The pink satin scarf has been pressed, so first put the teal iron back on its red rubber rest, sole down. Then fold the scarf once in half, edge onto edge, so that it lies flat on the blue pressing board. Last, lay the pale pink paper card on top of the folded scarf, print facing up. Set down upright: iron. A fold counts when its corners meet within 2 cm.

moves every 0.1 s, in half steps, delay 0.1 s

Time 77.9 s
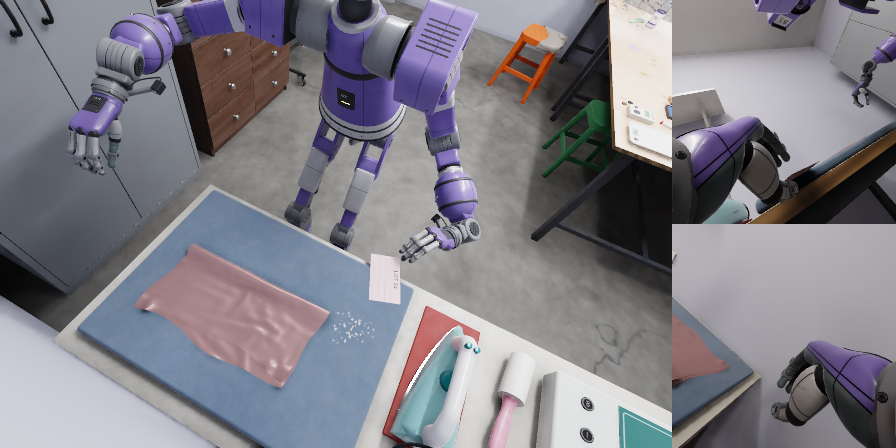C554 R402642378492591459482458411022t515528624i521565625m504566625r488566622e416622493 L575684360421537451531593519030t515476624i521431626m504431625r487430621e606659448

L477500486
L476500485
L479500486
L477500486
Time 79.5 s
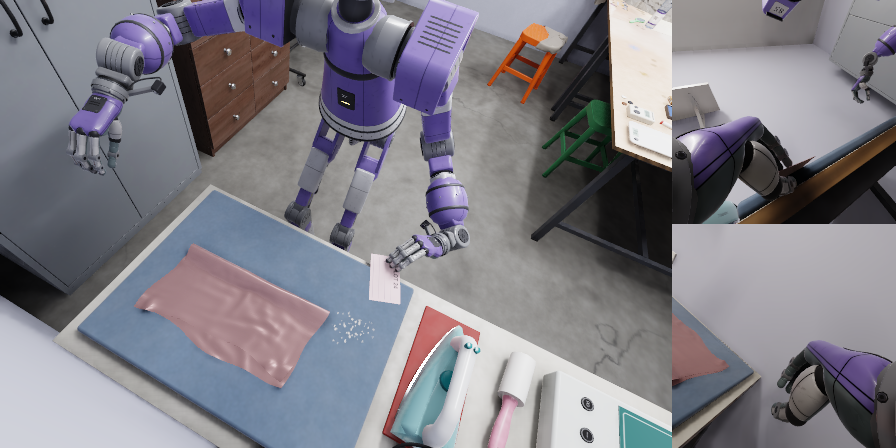C554 R402642378492591459482458411022t515528624i521565625m504566625r488566622e416622493 L566685355421538451532593520011t515468624i521443626m504441625r487438621e603662446

Lt500496500i500506500m500505500r500504500
Lt500496500m500505500r500504500
Lt500496500i500502500m500505500r500504500
Lt500498499i500503498m500500499r500507500
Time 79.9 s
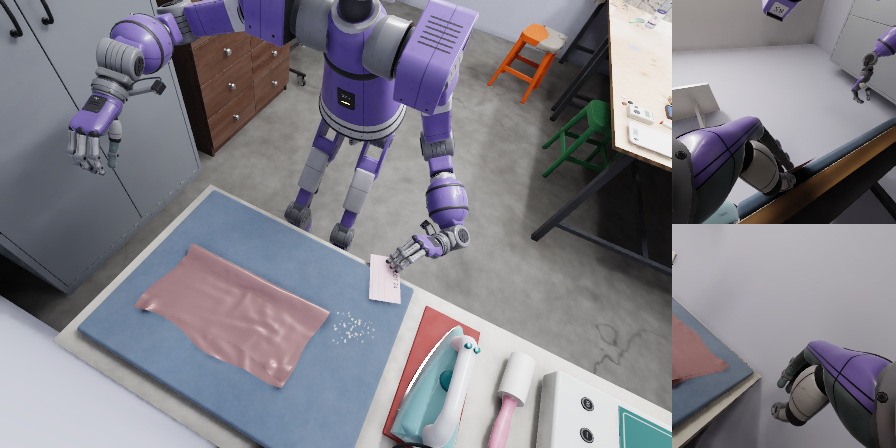C554 R402642378492591459482458411022t515528624i521565625m504566625r488566622e416622493 L566685355421537451532593520003t515465624i521448626m504446626r487443621e603662446

Lt500494498i499506498m500500499r500509500
Lt501491497i499508497m500502498
Li499508497r501502499
Lt501491497i499509496m500503499r501503499
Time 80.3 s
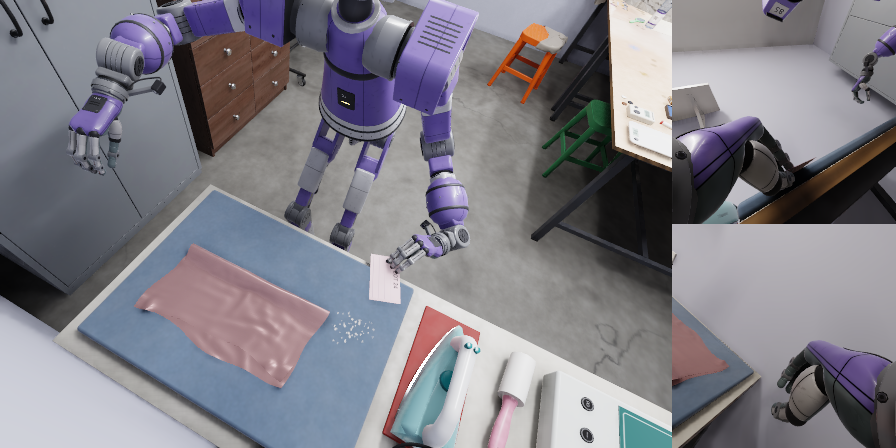C554 R402642378492591459482458411022t515528624i521565625m504566625r488566622e416622493 L566684355421537451532593519000t515462624i521448626m504447625r487449622e603662446

Li499509497
Lr500502499
Lr500503499
L500500500
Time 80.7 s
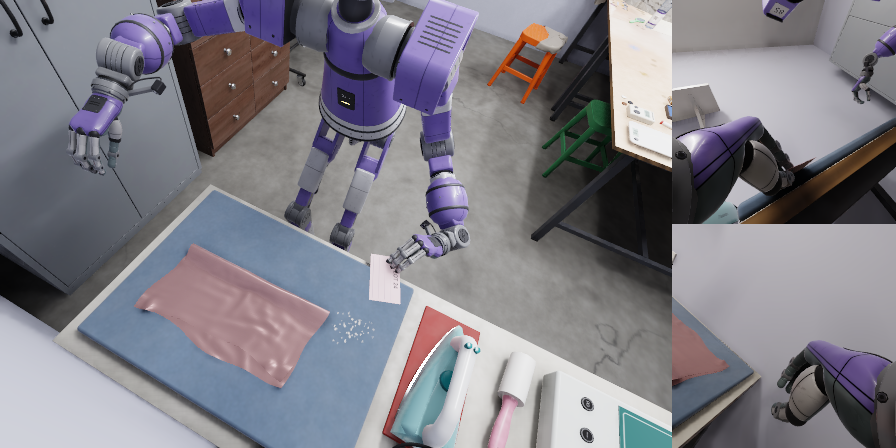C554 R402642378492591459482458411022t515528624i521565625m504566625r488566622e416622493 L566684355421537451532593519000t516462623i521449626m504448625r487449622e603662446

L498492498
L495480497
L493470495
L493468495
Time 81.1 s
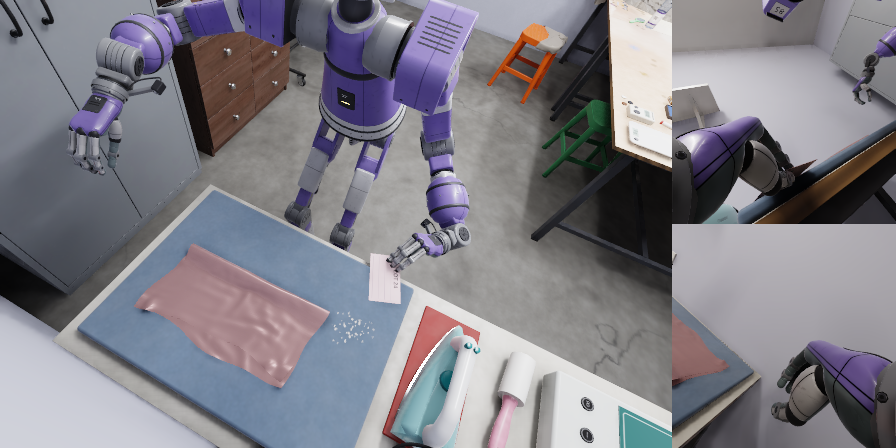C554 R402642378492591459482458411022t515528624i521565625m504566625r488566622e416622493 L566681354421537451532593520000t515462623i521450626m504449624r487450622e603661446

L488464492
L483458489e509494504
L477452486e511494502
L474452483e510496498
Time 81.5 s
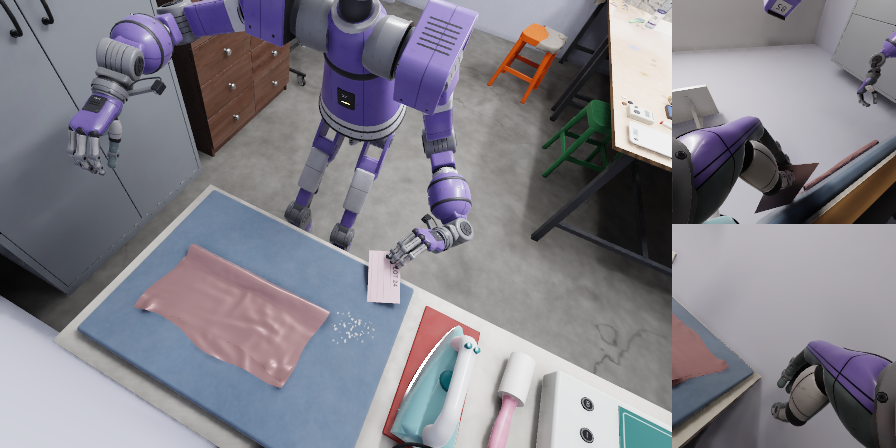C554 R402642378492591459482458411022t515528624i521565625m504566625r488566622e416622493 L562672352421538451532593520000t516462623i521450625m504449624r487451622e605660448

L465454479502504498500t500492498m500501500r501503499
L457456472503508493500
L459462472504508491500
L464470475505508493500
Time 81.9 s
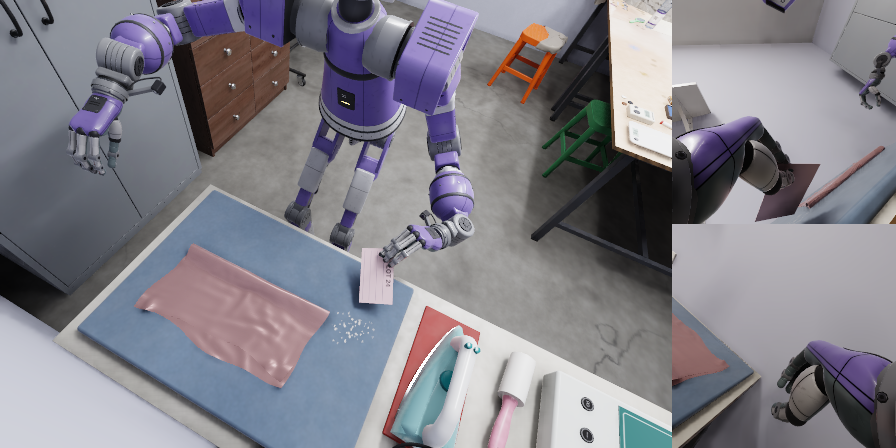C554 R402642378492591459482458411022t515528624i521565625m504566625r488566622e416622493 L554664347421542456537591520000t515461624i521450625m504450624r488452622e609659442

L479484486
L491494496
L498500500500500500500
L500500500
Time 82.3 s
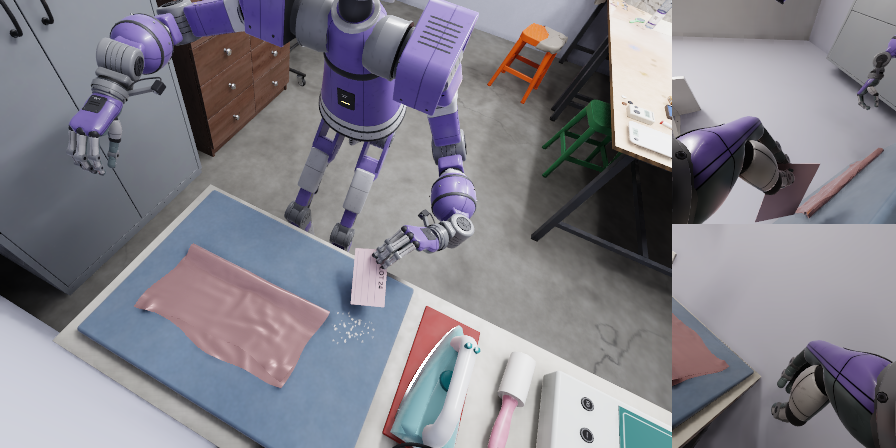C554 R402642378492591459482458411022t515528624i521565625m504566625r488566622e416622493 L551661345421544458539590521000t515461624i521450626m504450624r488452622e611659440

L498500500
L483496495500502498500
L461492490501504496500
L430488480501506496500
L409484474503508493500e502504440
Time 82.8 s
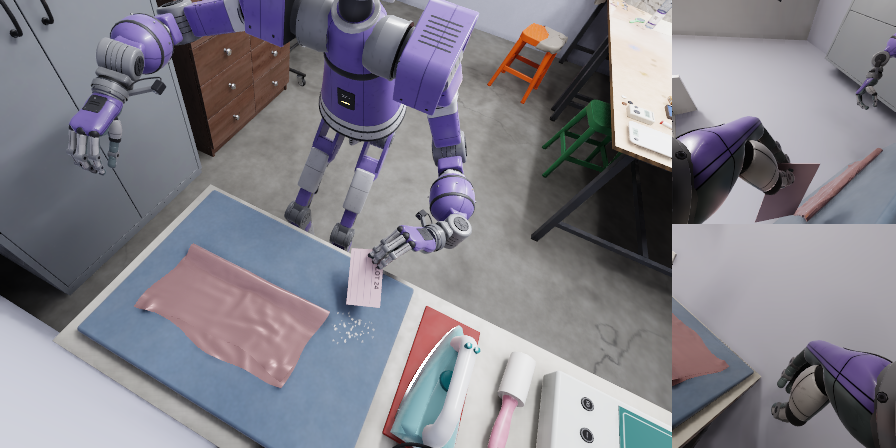C554 R402642378492591459482458411022t515528624i521565625m504566625r488566622e416622493 L548661344421545459540589520000t515461624i521450626m504450624r488452622e611660437

L396482471503508493500e502502424
L392482471503508493500e497500415
L388482470502510491500e487500407
L390484470502510491500e480496402
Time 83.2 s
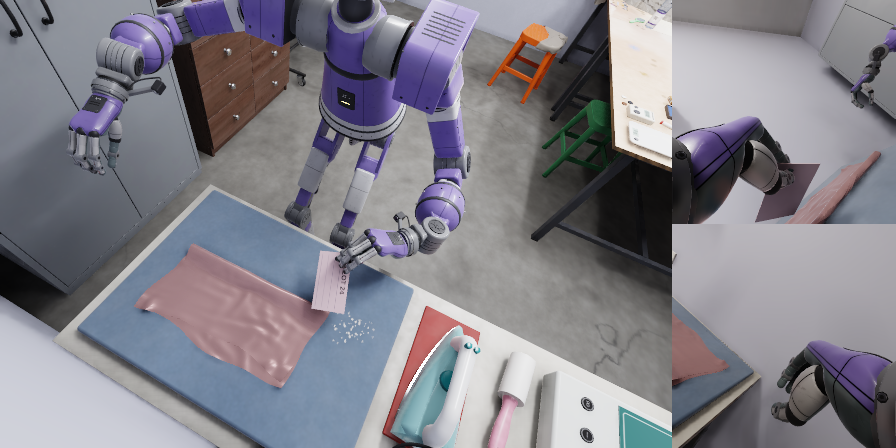C554 R402642378492591459482458411022t515528624i521565625m504566625r488566622e416621493 L524657338420550466546587519000t515461624i521450626m504450624r488452622e609660418

L391490470502508491500
L390492470503508493500
L388496470505510493500
L388498470504510491500
